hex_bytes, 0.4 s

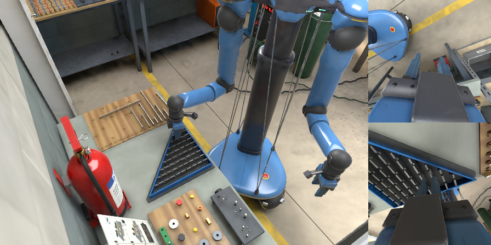R -51 1083 849, 0 100 -1, -27 1 96, 13. L 554 1077 545, 0 100 0, -10 0 -100, 46. Base. Camera 1154, -1 76 65, 100 2 0

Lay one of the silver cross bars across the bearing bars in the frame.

9A4D1B8097F6800E56DD880080080080080080081B800800800
